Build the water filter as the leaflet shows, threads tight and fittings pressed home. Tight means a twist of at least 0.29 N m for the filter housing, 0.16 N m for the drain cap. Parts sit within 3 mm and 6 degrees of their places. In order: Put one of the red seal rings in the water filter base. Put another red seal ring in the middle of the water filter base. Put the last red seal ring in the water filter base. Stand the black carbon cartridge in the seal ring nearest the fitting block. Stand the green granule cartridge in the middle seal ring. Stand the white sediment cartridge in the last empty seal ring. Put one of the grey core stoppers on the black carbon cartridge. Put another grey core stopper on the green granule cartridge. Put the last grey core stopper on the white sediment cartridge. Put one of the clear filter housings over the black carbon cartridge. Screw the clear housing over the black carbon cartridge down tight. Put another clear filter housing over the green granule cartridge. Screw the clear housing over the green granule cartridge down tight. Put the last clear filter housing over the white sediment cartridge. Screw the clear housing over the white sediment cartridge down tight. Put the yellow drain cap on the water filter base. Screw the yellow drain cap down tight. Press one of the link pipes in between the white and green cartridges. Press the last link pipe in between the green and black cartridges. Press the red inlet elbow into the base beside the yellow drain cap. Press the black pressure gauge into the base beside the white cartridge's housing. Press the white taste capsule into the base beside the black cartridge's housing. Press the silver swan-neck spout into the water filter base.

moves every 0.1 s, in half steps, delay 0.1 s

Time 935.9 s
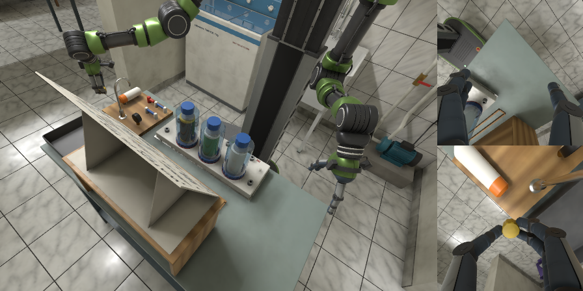C549 R390654453505600499524498403019t500481645i512518646m488516646e470579467 L599636335500600500504500400126t500575645i512427647m488427647e618601434

hold
hold
R503496500
hold
hold
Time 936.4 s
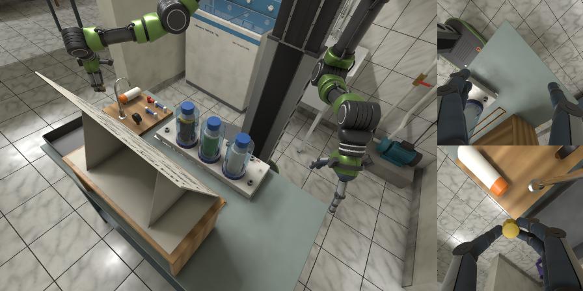C549 R390652453505600499524498403019t500481645i512518646m488516646e470576467 L599635335500600500504500400126t500575645i512427647m488427647e618598434

R510494507499498499500
R518488516499496499500
R534480531496494499500
R548472546494490497500
R567466560490486496500
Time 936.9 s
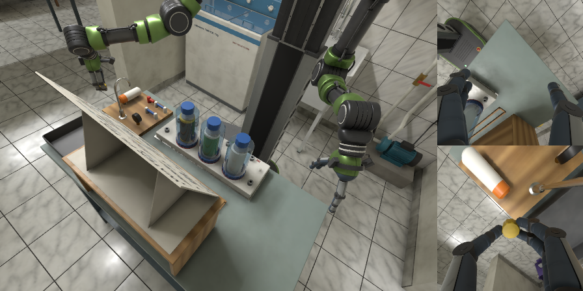C549 R392651455506600499526497403019t500481645i512518646m488516646e473579469 L599635335500600500504500400126t500575645i512427647m488427647e618598434

R580460567488484495500i500492497 L504498501
R594458566487482496500t500507498i500491497m500494498
R606456558489480498500t500508498i500490497m500493498
R617462544489478498500t500509497
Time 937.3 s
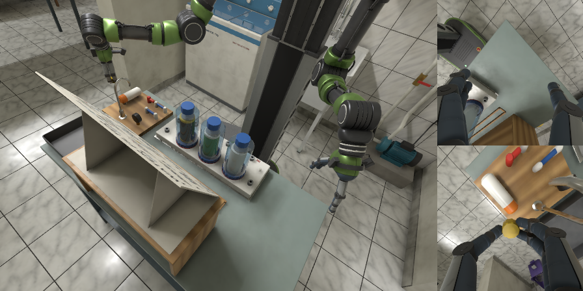C549 R403646464508599493533491406019t500481645i512518646m488516646e487589477 L599634335500600500504500400126t500575645i512427647m488427647e618598434

R625466526489478498500
R629474506490478499500
R631480489490480499500
R629486474492480500500
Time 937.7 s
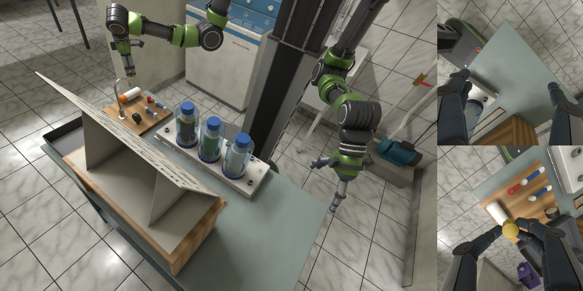C549 R421640469509599488543485411019t500480645i512517646m488516646e506596484 L599634335500600500504500400126t500575645i512427647m488427647e618598434

R627490461493482499500
R625494454493482499500
R622498448493482499500
R619502446493482499500
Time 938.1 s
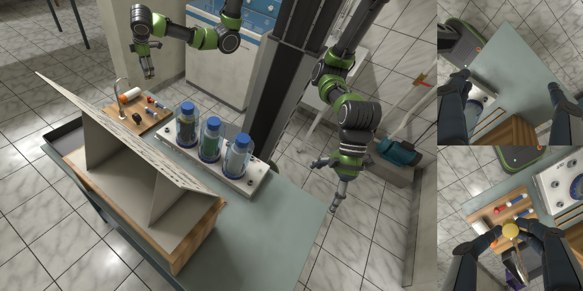C549 R441639464510598485552482417019t500480645i512517646m488516646e523599488 L599634335500600500504500400126t500575645i512427647m488427647e618598434

R617504442492484500500
R616506437492484500500
R614508436492484500500
R613508435493484499500
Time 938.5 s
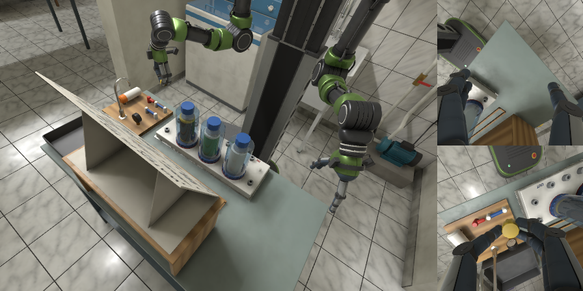C549 R460639455511598483560480423019t500480645i512517646m488516646e536599495 L599634335500600500504500400126t500575645i512427647m488427647e618598434

R611510433493484499500
R610510432493484499500
R608510431492484500500
R608510431492484500500
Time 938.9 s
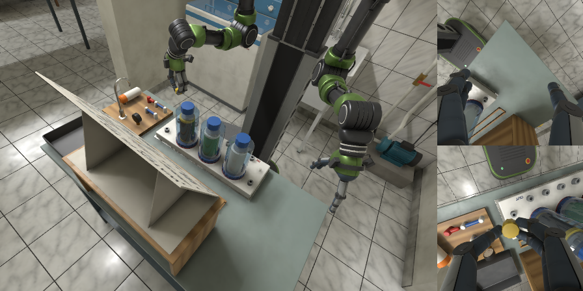C549 R477641444512597481567478429019t500481645i512517646m488516646e541597503 L599634335500600500504500400126t500575645i512427647m488427647e618598434

R608512428492486500500
R608512428492486500500
R610514426492486500500
R608516425492486500500
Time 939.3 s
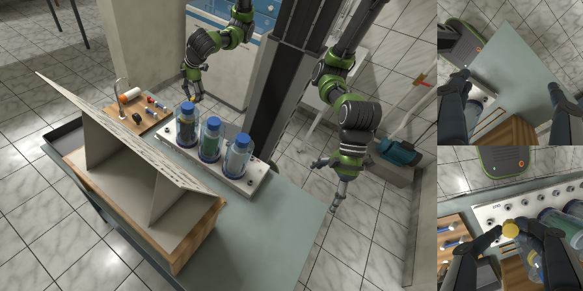C549 R494642433513597478572476435019t500481645i512517646m488516646e538597510 L599634335500600500504500400126t500575645i512427647m488427647e618598434

R608518425492486500500
R607518424492486500500
R608518425492488500500
R607518424492488500500
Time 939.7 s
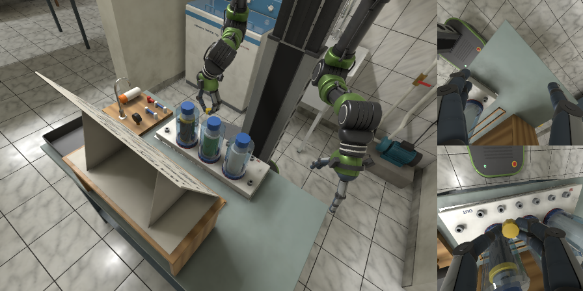C549 R510645421513596476577475442019t500481645i512517646m488516646e531597509 L599634335500600500504500400126t500575645i512427647m488427647e618598434

R607520424493490502500
R607520424494490500500
R607522424496490502500
R605522422497492503500
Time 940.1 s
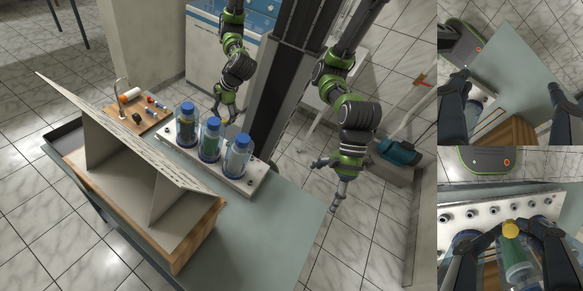C549 R527648409513595473581474447019t500481645i512517646m488516646e527599500 L599634335500600500504500400126t500575645i512427647m488427647e618598434

R604524421497492503500
R602526420500494503500
R599528420502496504500
R592528422504498504500
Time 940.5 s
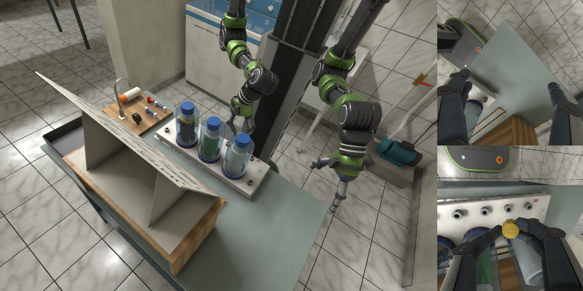C549 R543652396512595473584475451019t500481645i512517646m488516646e529599486 L599635335500600500504500400126t500575645i512427647m488427647e618598434

R584528425507500504500
R570526431510500504500
R561524439513502504500
R548524449516504506500
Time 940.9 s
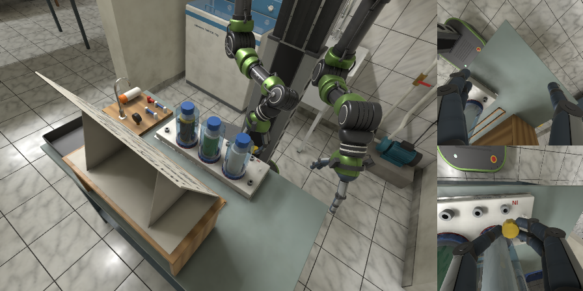C549 R557657384510597476585479451019t500481645i512517646m488516646e535597470 L599635335500600500504500400126t500575645i512427647m488427647e618598434

R537522456519506506500
R527524465524510506500
R517524469530512506500
R507520480530512506500
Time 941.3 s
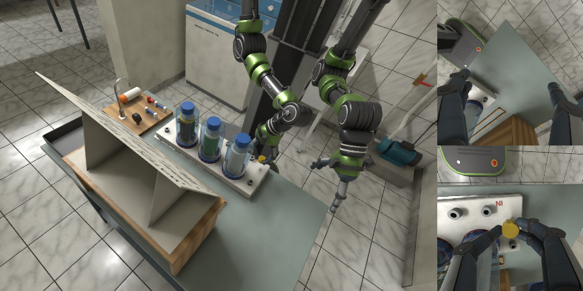C549 R563661376506599486584487447019t500481645i512517646m488516646e542591454 L599635335500600500504500400126t500575645i512427647m488427647e618598434

R501514487524512506500
R498508496517508505500
R497502500509504502500t500507498m500495498
Rt500505499i500492497m500496499
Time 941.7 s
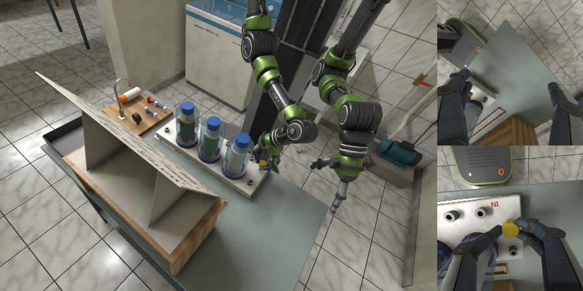C549 R564665374503600500580498440019t500481645i512517646m488515646e547583440 L599635334500600500504500400126t500575645i512427647m488427647e618598434

hold
Ri500493497
Rm500497499
hold
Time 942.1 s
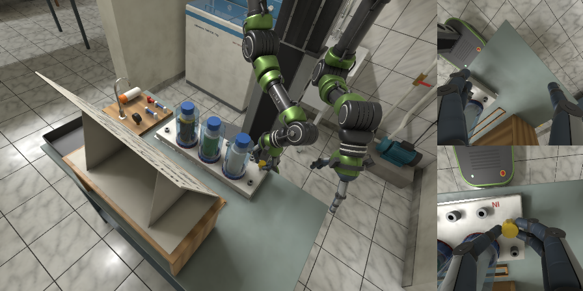C549 R564665374502600502580499440019t500480646i512517646m488515646e547582439 L599635335500600500504500400126t500575645i512427647m488427647e618598434

hold
hold
R499500504
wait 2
R499498501
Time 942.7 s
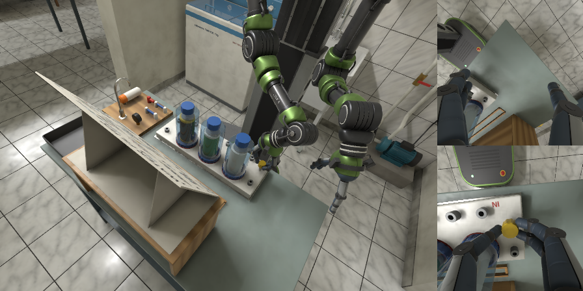C549 R564665374502600502580499440019t500480646i512517645m488515646e547582439 L599635335500600500504500400126t500575645i512427647m488427647e618598434

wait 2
R500500503
R500502503499500501500
R500508503
R499510501497500503500
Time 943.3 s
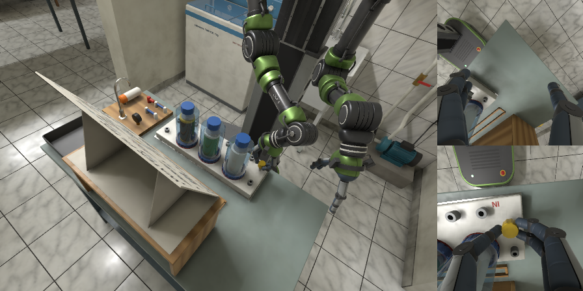C549 R564665374502600501580499440019t500480646i512517645m488515646e547582439 L599635335500600500504500400126t500575645i512427647m488427647e618598434

R499514501497500503500
R499514501497500503500
R500514503
R500512503
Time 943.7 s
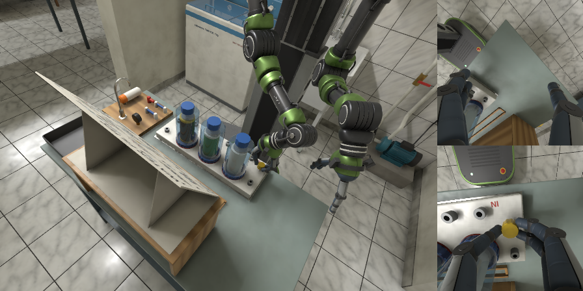C549 R564667373501600500580500440019t500480646i512517645m488515646e548581438 L599635335500600500504500400126t500575645i512427647m488427647e618598434

R500510503
R500508503
R500506503
R500504503
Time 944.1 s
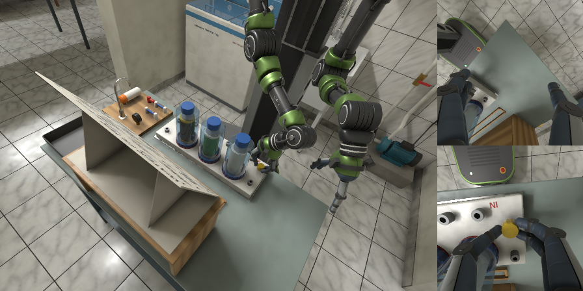C549 R564669373500600500580500440019t500480646i512517645m488515646e548580437 L599635335500600500504500400126t500575645i512427647m488427647e618598434

hold
hold
hold
R499502504t500508497i500493498m500496499
Rt500510497i500492498m500495499
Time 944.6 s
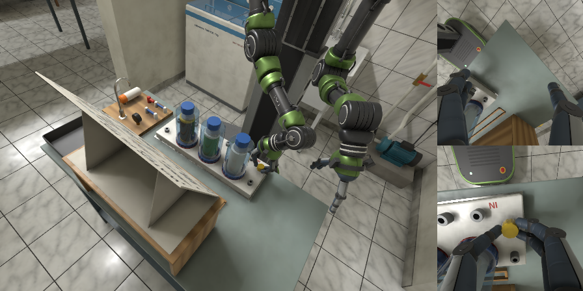C549 R564670373500600500580500440019t500480646i512517645m488515646e549580437 L599635335500600500504500400126t500575645i512427647m488427647e618598434

R499502504500506500500m500495498
R499502504500514500500i500491497m500494498
R500500503500526500500t500508497
R500500503500536500500
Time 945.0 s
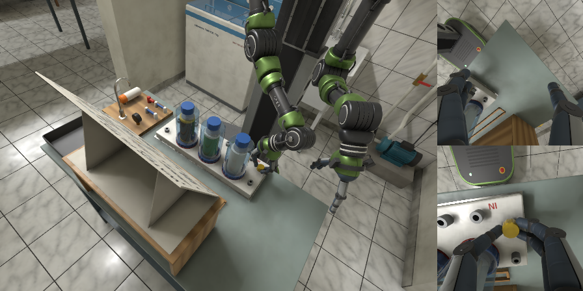C549 R564670373500600500577500437019t500481645i512518646m488516646e549580437 L599635335500600500504500400126t500575645i512427647m488427647e618598434

R499498504500542500500t500510496i500489496m500492497
R499498504500546500500t500508497i500491497m500493497
R499498504500546500500
R500498503500546500500t500509497i500490497
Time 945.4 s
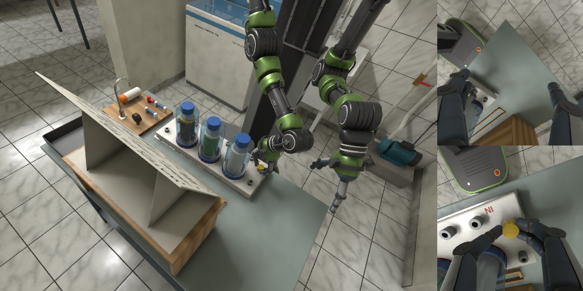C549 R564670373500600500562500421019t500481645i512517646m488516646e548578434 L599635335500600500504500400126t500575645i512427647m488427647e618598434

R500498506500546500500t500508497i500491497
R500498506500546500500
R502498504500546500500
R502498504500546500500t500509497i500490497
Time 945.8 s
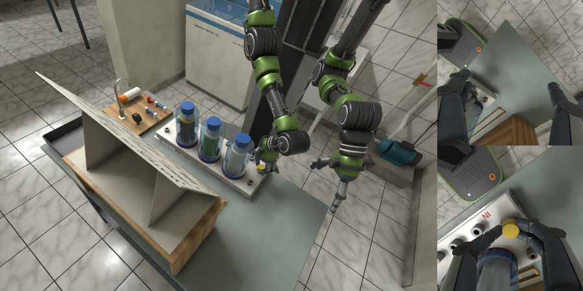C549 R564670373500600500540500408019t500481645i512517646m488516646e547577432 L599635335500600500504500400126t500575645i512427647m488427647e618598434

R502498504500546500500t500511496i500489496m500492497
R500498503500546500500t500512496i500488496m500490497
R500498503500546500500t500513496
R500498503500546500500
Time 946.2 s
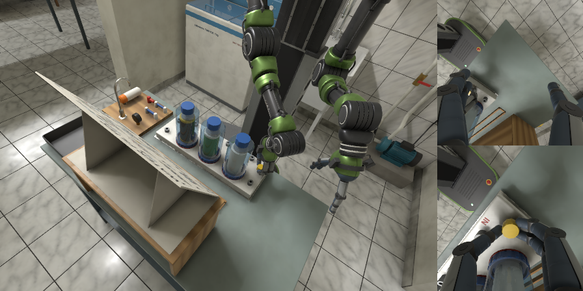C549 R564670373500600500516500401018t500481645i512517646m488515646e545576431 L599635335500600500504500400126t500575645i512427647m488427647e618598434

R502498504500546500500t500508498i500491497m500494498
R500498503500546500500
R500498503501546499500
R500498503501546499500t500509497
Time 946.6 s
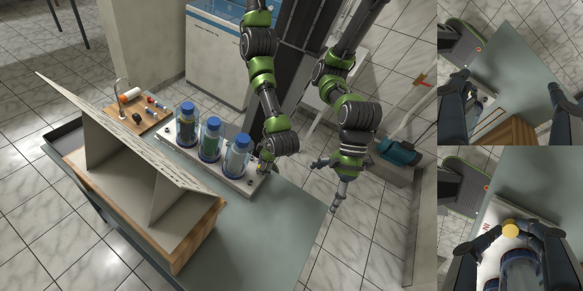C549 R564670373499600500491500400019t500480645i512517646m488516646e543577432 L599635335500600500504500400126t500575645i512427647m488427647e618598434

R502498504500546500500
R502498504500546500500m500493498
R502500504499546499500
R502500504499544499500
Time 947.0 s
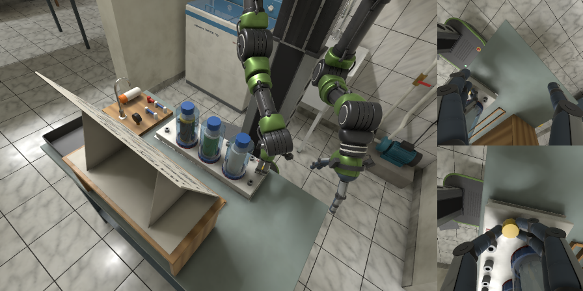C549 R564670374499600500467500406019t500480645i512517646m488516646e541579434 L599635335500600500504500400126t500575645i512427647m488427647e618598434

R500500503500540500500m500493497
R500500503500532500500t500511496i500490497m500492497
Rt500512495i500488496m500490496
Rt500513495
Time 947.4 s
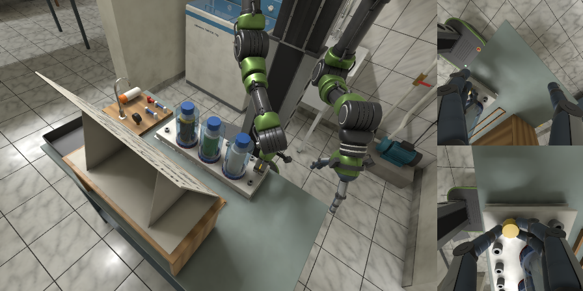C549 R564671374499600500448500414018t500481645i512517646m488516646e539582437 L599635335500600500504500400126t500575645i512427647m488427647e618598434

hold
Rt500511496i500489496m500491497
Rt500512496i500488496m500490497
hold
Rt500509497i500491497m500493497
Rt500503499i500497499m500498499
Rt500499500i500501500m500501500
Rt500498500i500502500m500502500
Rt500497500i500503500m500503500
Rt500496500i500504500m500504500
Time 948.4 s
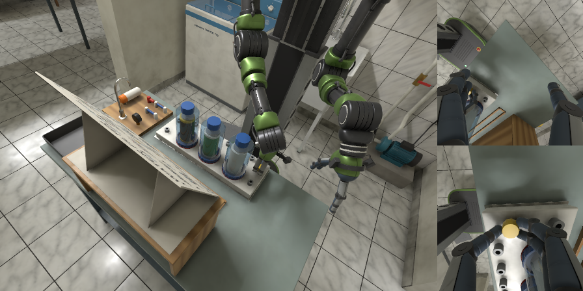C549 R564671374500600500446500416022t500479645i512519646m488517646e539582437 L599635335500600500504500400126t500575645i512427647m488427647e618598434

R500498503t500494500i500507500m500509500
Rt500496500
hold
Rt500499500
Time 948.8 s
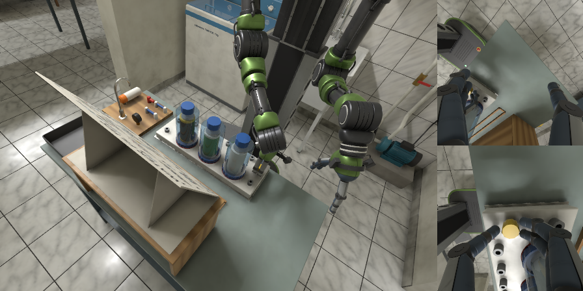C549 R564671374500600500446500416034t500474645i512525646m488524646e539582437 L599635335500600500504500400126t500575645i512427647m488427647e618598434

hold
R499500501
R499500499499498499500
R499498499499486499500
R499498501499466499500
R500498503500440500500
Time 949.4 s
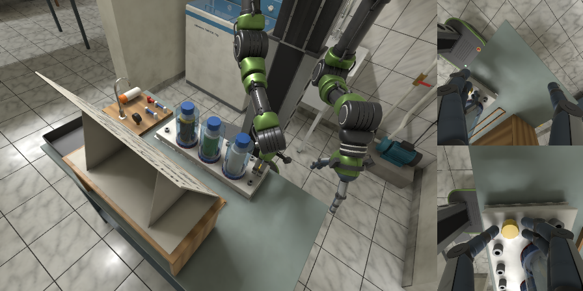C549 R564671373500600500448500415037t500473645i512526646m488527646e539582437 L599635335500600500504500400126t500575645i512427647m488427647e618598434

R500498503500420500500
R500498503500406500500
R500498503500398500500
R500498503501396501500
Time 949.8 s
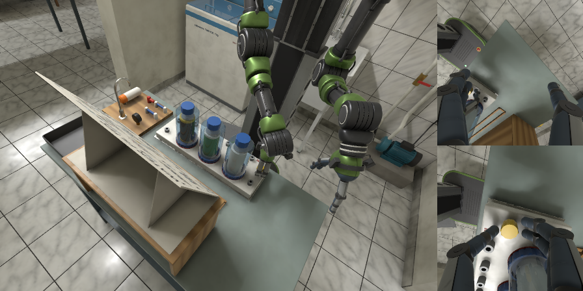C549 R564671373501600499482499402037t500473645i512527646m488527646e542578432 L599635335500600500504500400126t500575645i512427647m488427647e618598434

R500498503501394501500
R500496503500394503500
R500498506499396501500
R500498506500410500500
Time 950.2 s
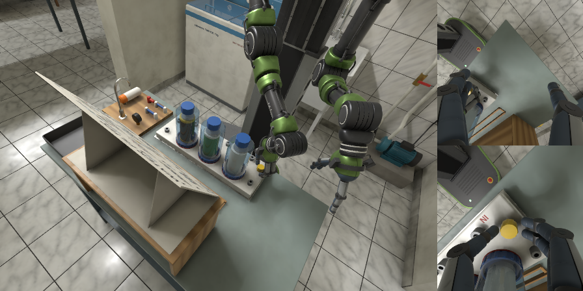C549 R564671373501600500538500407037t500473645i512527646m488527646e547575430 L599635335500600500504500400126t500575645i512427647m488427647e618598434

R500498506501428501500
R500498503501446501500
R500498503499462501500
R499498501499476501500
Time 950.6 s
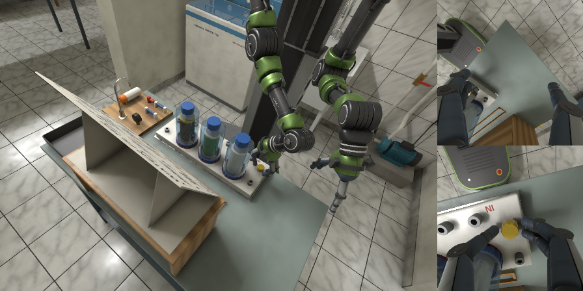C549 R564671373501600501573500432037t500473645i512527646m488527646e549578434 L599635335500600500504500400126t500575645i512427647m488427647e618598434

hold
hold
Rt500504500i500497500m500497500
Rm500496500
